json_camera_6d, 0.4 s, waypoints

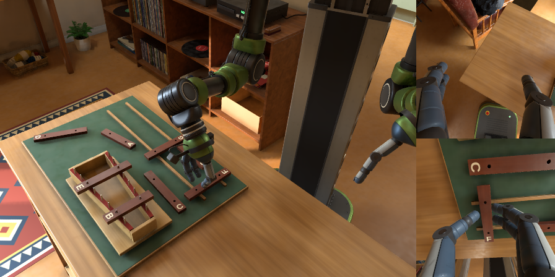R -23 108 936, 1 77 64, -65 -48 59, 21, tips 0 -19 146, 12 19 147, -12 19 146. L 374 97 683, -24 96 11, -91 -27 32, 126, tips 0 75 145, 12 -74 147, -12 -74 147. Base. Camera 752, 0 -76 -65
{"right": {"position": [-0.023, 0.108, 0.936], "rotation": [-0.761, 0.421, -0.494, -0.649, -0.476, 0.593], "gripper": 0.021, "thumb": [0.000, -0.019, 0.146], "index": [0.012, 0.019, 0.147], "middle": [-0.012, 0.019, 0.146]}, "left": {"position": [0.374, 0.097, 0.683], "rotation": [-0.335, 0.028, -0.942, -0.910, -0.268, 0.316], "gripper": 0.126, "thumb": [0.000, 0.075, 0.145], "index": [0.012, -0.074, 0.147], "middle": [-0.012, -0.074, 0.147]}, "base": [0.000, 0.000, 0.000]}

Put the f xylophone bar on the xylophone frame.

{"right": {"position": [-0.024, 0.125, 0.950], "rotation": [-0.761, 0.421, -0.494, -0.649, -0.476, 0.593], "gripper": 0.021, "thumb": [0.000, -0.020, 0.146], "index": [0.012, 0.019, 0.146], "middle": [-0.012, 0.019, 0.146]}, "left": {"position": [0.374, 0.097, 0.683], "rotation": [-0.336, 0.028, -0.942, -0.910, -0.268, 0.316], "gripper": 0.126, "thumb": [0.000, 0.075, 0.145], "index": [0.012, -0.074, 0.147], "middle": [-0.012, -0.074, 0.147]}, "base": [0.000, 0.000, 0.000]}
